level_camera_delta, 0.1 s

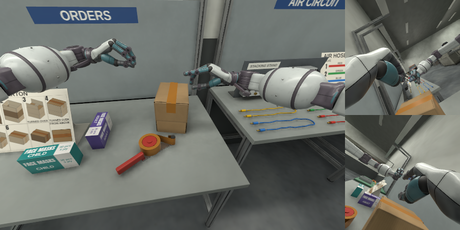R 102 274 596, -85 53 6, -53 -85 3, 30, tips 22 46 153, 30 126 155, 6 65 155. L -183 182 608, 85 53 -4, -53 85 4, 0, tips 18 -54 152, 26 -65 155, 6 -62 153. Base. Head 0 38. Camera 567, 0 61 79, 100 0 0

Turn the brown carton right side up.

R502506507499500500498t500502500i500501499m500500500 L502506508499500500500t506476489i503520492m501505497 B540499479 E501500
